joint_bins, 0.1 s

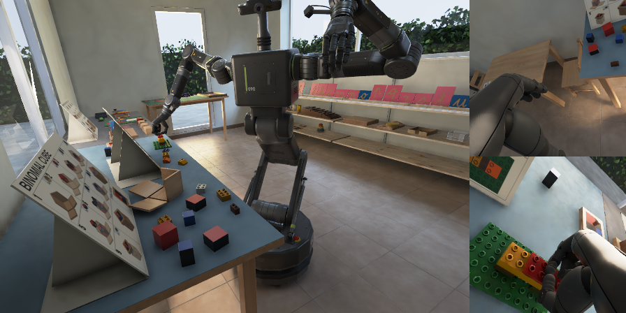R joints 54 125 -111 112 -10 -12 121, 130 -633 786, 0 -1 -100, 77 -64 1, 0, tips 17 37 101, 20 51 103, 7 43 70, -10 40 62, -21 39 56. L joints 87 77 -38 123 86 -101 42, 375 343 1128, 0 0 -100, -100 0 0, 96, tips 15 12 123, 21 -106 124, 4 -106 125, -13 -107 122, -28 -104 102. Torso joints 253. Base. Camera 1168 445 1146, -82 -46 -34, -46 88 -6

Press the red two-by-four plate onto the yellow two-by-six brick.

130 126 126 127 128 127 128 5 128 128 128 128 129 128 128 128 130 128 128 128 128 128 128 128 128 128 128 128 128 128 255 128 128 128 128 128 128 128 128 128 128 128 128 128 128 128 128 128 128 128
